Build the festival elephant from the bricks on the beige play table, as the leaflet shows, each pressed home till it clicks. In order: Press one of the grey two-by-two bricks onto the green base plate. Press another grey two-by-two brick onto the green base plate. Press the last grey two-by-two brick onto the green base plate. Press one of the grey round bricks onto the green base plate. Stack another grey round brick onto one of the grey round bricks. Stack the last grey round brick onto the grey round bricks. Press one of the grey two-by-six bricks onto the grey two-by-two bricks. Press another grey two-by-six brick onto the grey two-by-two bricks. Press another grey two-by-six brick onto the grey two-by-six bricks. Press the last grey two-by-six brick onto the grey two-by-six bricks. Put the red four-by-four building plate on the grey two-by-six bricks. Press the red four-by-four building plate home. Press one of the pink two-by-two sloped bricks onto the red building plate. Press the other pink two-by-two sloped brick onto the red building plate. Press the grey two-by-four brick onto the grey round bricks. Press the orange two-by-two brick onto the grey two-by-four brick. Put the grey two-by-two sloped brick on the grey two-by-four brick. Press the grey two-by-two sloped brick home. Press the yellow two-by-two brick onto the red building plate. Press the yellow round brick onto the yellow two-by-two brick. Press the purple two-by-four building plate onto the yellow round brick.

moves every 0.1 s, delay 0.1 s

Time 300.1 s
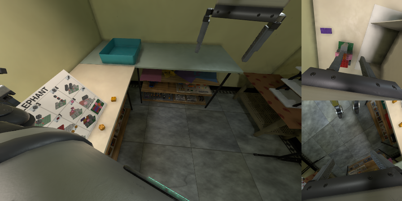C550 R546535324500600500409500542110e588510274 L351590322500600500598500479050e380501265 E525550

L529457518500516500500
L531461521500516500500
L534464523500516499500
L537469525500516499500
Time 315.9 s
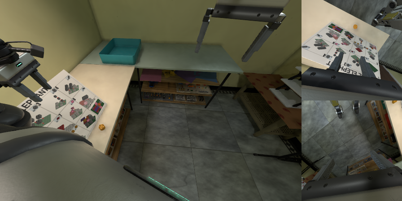C550 R546535324500600500409500542110e588510274 L406568317499600500510500401051e383495251 E525550

L541534503500497499500
L532543503500497499500e498506540
L523548503500497500500e498509541
L518551501500497500500
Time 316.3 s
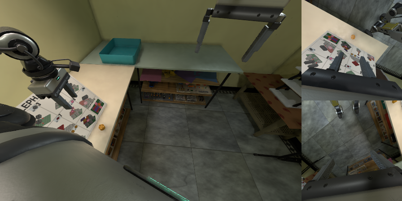C550 R546535324500600500409500542110e588510274 L420585318499600500515500401051e381497267 E525550

L516552500500497499500
L510553501500497499500
L505553502501498500500
L503551500501498500500
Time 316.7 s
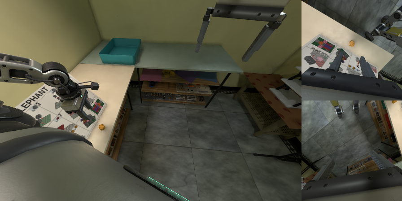C550 R546534324500600500409500542110e588510274 L425608318500600500518500402051e380509282 E525550

L502548499
L501540500
L500531501
L500521501
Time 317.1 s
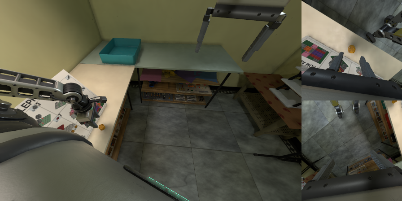C550 R546535324500600500409500542110e588510274 L426626318500600500520500402051e380521290 E525550

L500514500
L500507500
hold
hold
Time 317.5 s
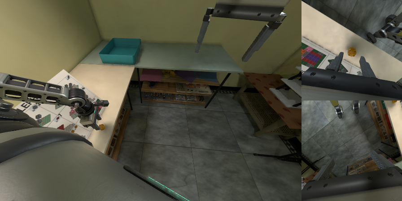C550 R546535324500600500409500542110e588510274 L425629318500600500520500402051e381524291 E525550

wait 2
L501509501
L502518501
L502522501
L501520501
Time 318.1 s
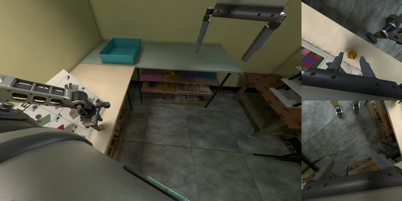C550 R546535324500600500409500542110e588510274 L426635319500600500520500402051e381529293 E525550

L500514500
L500508499
hold
hold
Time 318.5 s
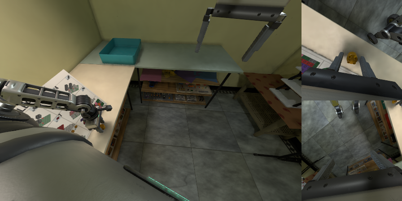C550 R546535324500600500409500542110e588510274 L426640318500600500520500402051e382533294 E525550

hold
L500500500500500500460
L500500500500500500460
L500500500500500500460
L500500500500500500490
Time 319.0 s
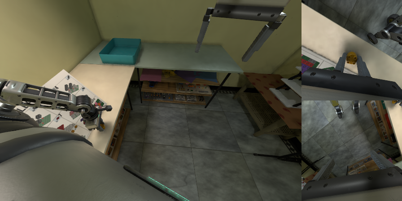C550 R546535324500600500409500542110e588510274 L426640318500600500520500402030e382533294 E525550

L500500500500500500490
L500500500500500500490
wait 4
L499488499
L499475499
L500461499
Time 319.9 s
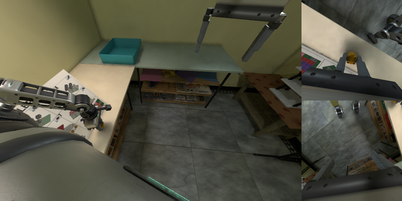C550 R546535324500600500409500542110e588510274 L426635318500600500520500402030e381528293 E525550

L500452499
L498446498499501500500
L496444498499502500500e498460474
L495443499500503500500
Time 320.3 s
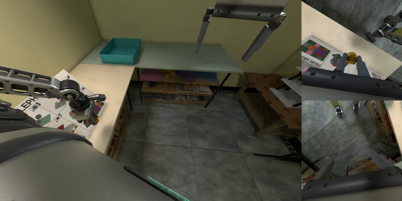C550 R546535324500600500409500542110e588510274 L425613318500600500518500402030e380512285 E525550

L495443500500503500500
L493443500499503500500
L489444500499503500500
L485445500500503500500
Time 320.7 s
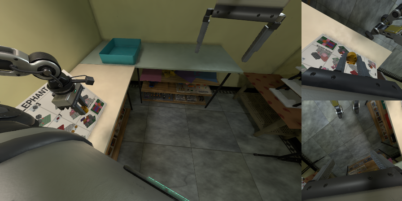C550 R546535324500600500409500542110e588510274 L422589317500600500514500401030e382498270 E525550

L480447500500503500500e505486461
L472453500499503500500e504492462
L462461499499503500500
L454476499500503500500
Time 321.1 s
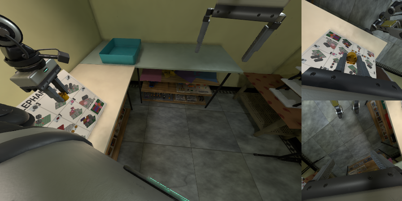C550 R546535324500600500409500542110e588510274 L410568317500600500510500400030e384493253 E525550

L448490499500503500500
L445498498500503500500
L443499495500503500500
L443499492500502501500
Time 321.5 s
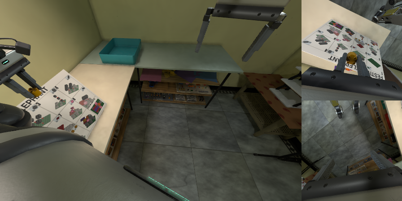C550 R546534324500600500409500542110e588510274 L388566316501600500505500400030e384495245 E525550

L443500490500502501500
L444500487500503501500
L445499483500503501500
L447498477499503501500
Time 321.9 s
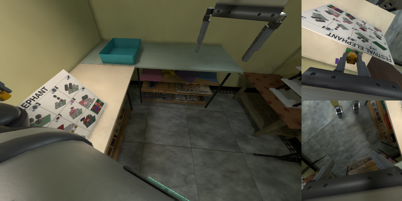C550 R546534324500600500409500542110e588510274 L364565310501600500501500400030e383498242 E525550

L451500474500503501500
L457507472500503501500
L463516473500503501500
L470530478500503500500
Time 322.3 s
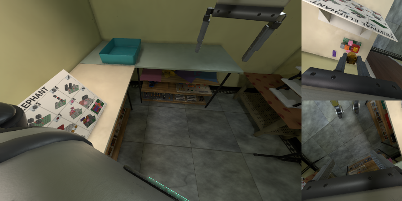C550 R546534324500600500409500542110e588510274 L345568299500600500497500400030e383502238 E525550

L477543484500503500500
L484551490
L489553493500502501500e491525504
L492553494e491526506
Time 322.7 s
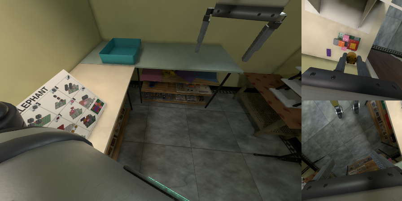C550 R546535324500600500409500542110e588510274 L337589293500600500493500400030e379512239 E525550

L494551496500501501500e493523507
L497542498e494519508
L500532499
L501521499500500500500
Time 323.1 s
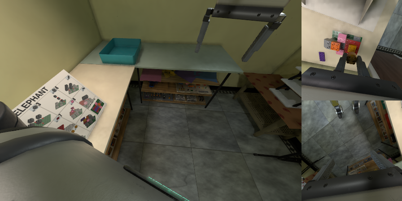C550 R546535324500600500409500542110e588510274 L336607292500600500493500400030e377520242 E525550

L502514499
hold
L500502500
hold
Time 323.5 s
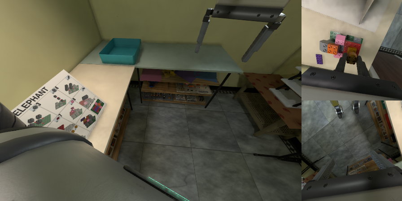C550 R546535324500600500409500542110e588510274 L336611292500600500492500400030e376522242 E525550

L500500500
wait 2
L502508500
L504516500
L503514501
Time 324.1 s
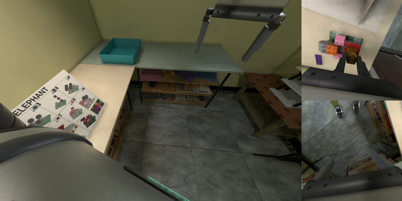C550 R546535324500600500409500542110e588510274 L337614292500600500492500400030e376523243 E525550

L501506500
L500502500
hold
hold
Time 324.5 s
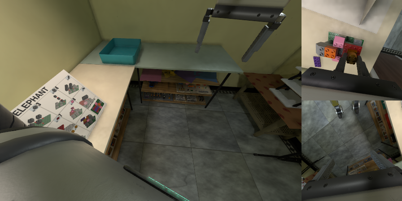C550 R546535324500600500409500542110e588510274 L337616292500600500492500400030e376524244 E525550

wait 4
L499500501
hold
L500500501
L501501501
hold
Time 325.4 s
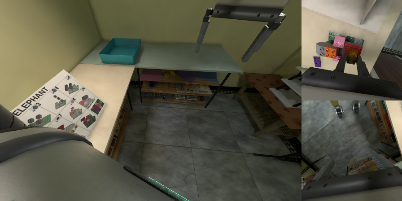C550 R546535324500600500409500542110e588510274 L337616293500600500492500400030e376524244 E525550

L500502500
hold
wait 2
L500500499
L500498499500501499500
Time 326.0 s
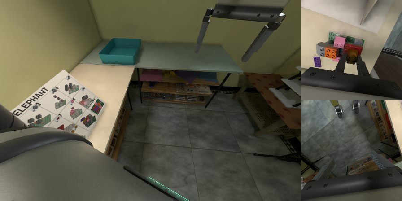C550 R546535324500600500409500542110e588510274 L337616293500600500492500400030e376524244 E525550

L499498499
L499500499500500500500
hold
L500502500
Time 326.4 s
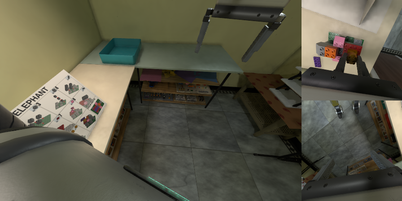C550 R546535324500600500409500542110e588510274 L337616292500600500492500400030e376524244 E525550

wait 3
L500501500
L500503501
L500506501
L501510500
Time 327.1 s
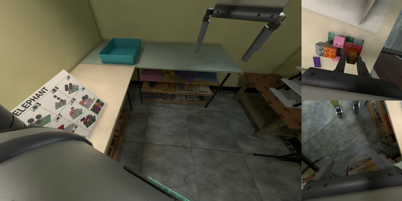C550 R546535324500600500409500542110e588510274 L337617292500600500492500400030e375525245 E525550

L501510500
L501508500500500500500
hold
hold
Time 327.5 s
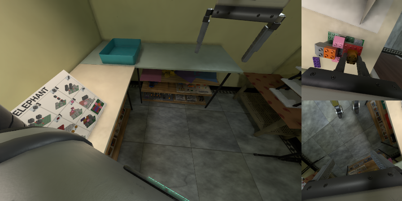C550 R546535324500600500409500542110e588510274 L337618292499600500492500400030e375525245 E525550

L500504500
L500501500500500499514
L500500500500500499510
hold
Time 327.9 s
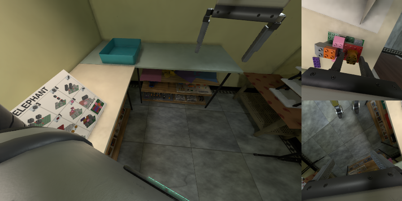C550 R546535324500600500409500542110e588510274 L337618292500600500492500400040e376524244 E525550

hold
L500498500
L501487500e502495494
L503474499500499500500e504489488
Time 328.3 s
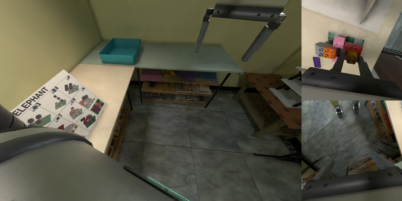C550 R546535324500600500409500542110e588510274 L337615292501600500492500400040e376523243 E525550

L509463499500493500500
L515459499500487500510
L518462500500484500500
L518466501500482500500
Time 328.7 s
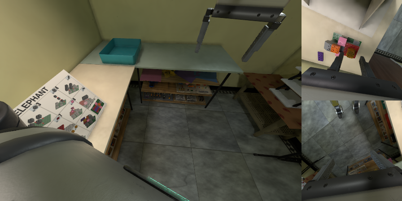C550 R546535324500600500409500542110e588510274 L343599292500600500508500400050e379514238 E525550

L518467502500480500500
L518466501500480500500
L517467500500481499500
L517470499500482499500
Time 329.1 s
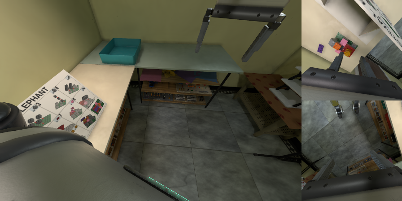C550 R546535324500600500409500542110e588510274 L350585292500600500536500407050e384503234 E525550

L515479499499488498500e515462511
L510488500500493498500e520444535
L504492501500495499500e525441551
L505493500500495499500e527451558
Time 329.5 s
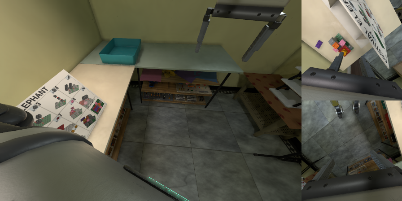C550 R546535323500600500409500542110e588510274 L355578292501600500548499413050e392483246 E525550

L505493500500496499500e529462563
L501492500500495501500e530473565
L501492500500494501500e528484560
L503493500500495500500e526492555
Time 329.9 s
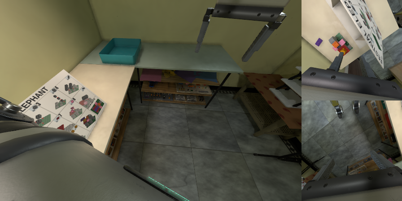C550 R546535324500600500409500542110e588510274 L356575292501600499555499416050e404471272 E525550

L504492500500495500500e526500557
L505490500500494500500e529509565
L505488502500493500500e530518566
L505487503501493501500e526525558
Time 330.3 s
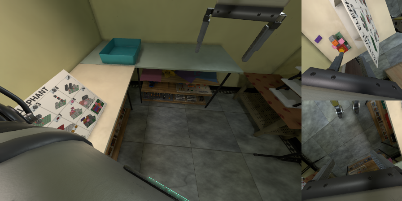C550 R546535323500600500409500542110e588510274 L358571292501600499562499421050e416474298 E525550

L505488502501493500500e522527546
L506487501501494500500e518528539
L508484500501495500500e517533537
L508482500500496500500e515532531
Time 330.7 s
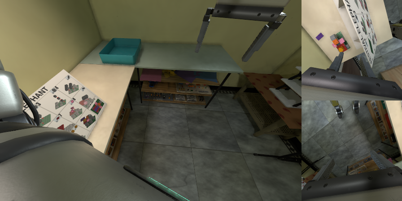C550 R546535324500600500409500542110e588510274 L361565293500600500568500427050e425486316 E525550

L505489501e508520517
L502496500e502507505
hold
hold
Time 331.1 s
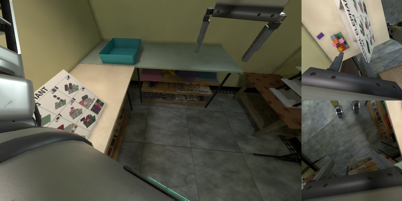C550 R546534324500600500409500542110e588510274 L362561293500600500570500428050e427491321 E525550

hold
B496500496
B491500488
B484500479
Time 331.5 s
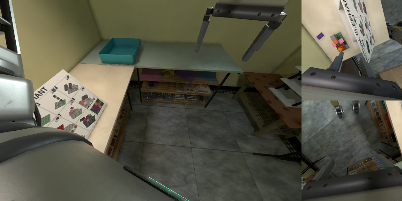C550 R546535323500600500409500542110e588510273 L362561293500600500570499428050e427491320 E525550

L500500500 B477501471
R501500499 B471501463
B466501456
B460502449
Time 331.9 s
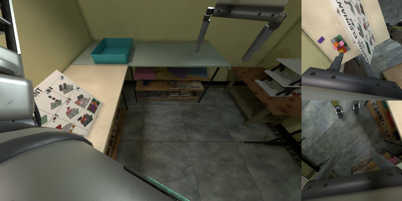C550 R546535323500600500409500542110e588510273 L362561293500600500570499428050e427491320 E525550

B455502443
L500500500 B451503437
R500499499 B447503431
B443504426
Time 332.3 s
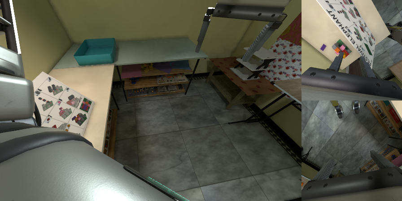C550 R546535323500600500409500542110e588510273 L362561293500600499570499428050e427491320 E525550

B440504423
B438505420
B437505417
Le500503502 B435505416
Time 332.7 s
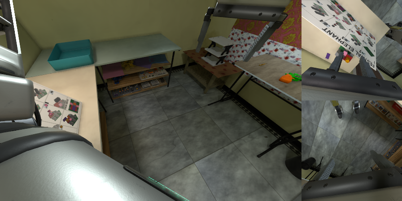C550 R546534323500600500409500542110e588510274 L362561293500600499570499428050e427491321 E525550

R500500500 B434505415
B435505415
B436505416
B437505419
